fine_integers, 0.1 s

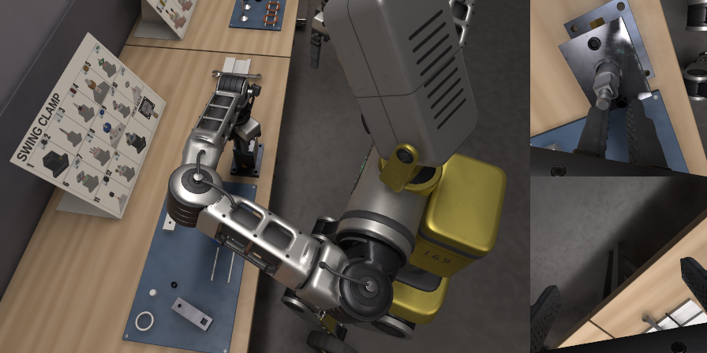R 309 -360 234, 0 0 -100, 25 97 0, 110. L 423 -65 111, 0 0 -100, -95 31 0, 17. Base. Camera 108 393 898, 24 -44 -87, -90 -44 -2
30868,-36045,23403,-3987,-31151,-35,11000,42325,-6544,11128,18427,-25395,-12,1674,0,0,0

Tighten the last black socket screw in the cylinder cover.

30861,-36042,23398,-3986,-31149,-35,11000,42024,-6489,11130,24163,-20019,14,2374,-19,0,1
